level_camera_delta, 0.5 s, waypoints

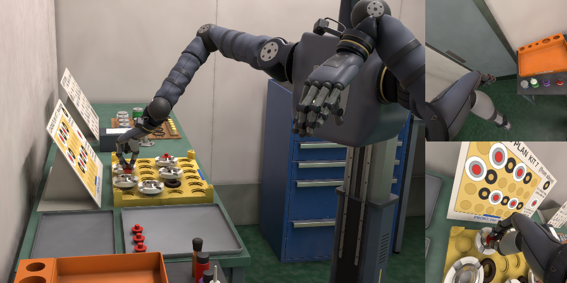R -258 592 1725, 0 100 -1, -94 0 34, 5, tips 15 36 125, 25 56 126, 6 57 126, -10 42 58, -22 42 52. L 208 252 1000, 0 100 0, 76 0 65, 96, tips 15 12 123, 21 -106 124, 4 -106 125, -13 -107 122, -28 -104 102. Base. Camera 1524, 1 28 96, 100 -3 0

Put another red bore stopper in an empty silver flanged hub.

R471490615500500500495t501508497i499495499m500496498r500500500l500500500 L500500500 B500500500
